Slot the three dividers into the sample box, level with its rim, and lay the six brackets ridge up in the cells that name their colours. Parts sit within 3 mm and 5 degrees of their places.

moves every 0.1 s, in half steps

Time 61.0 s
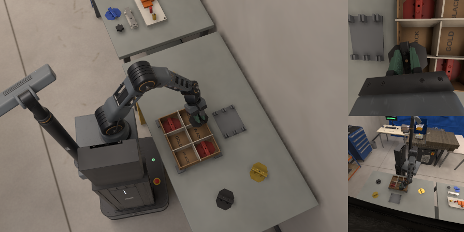C567 R541884407531582452416500446020e475778409

R492500411500532500500
R496502437498522501500
R499508467498512501500
R499512488
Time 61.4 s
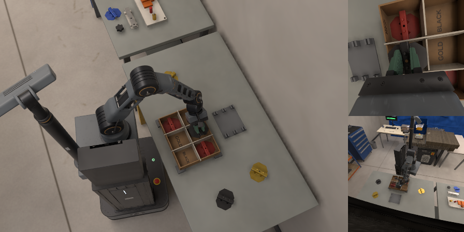C567 R540885393522582447408500461020e477778404

R499510498500502500500
hold
hold
hold
R500504500
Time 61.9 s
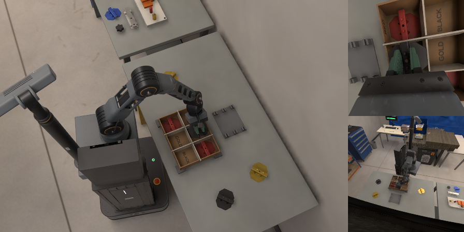C567 R540886393522582447407500462020e478779404

R500512500
R501526502499500498500
R501536502
R500542500
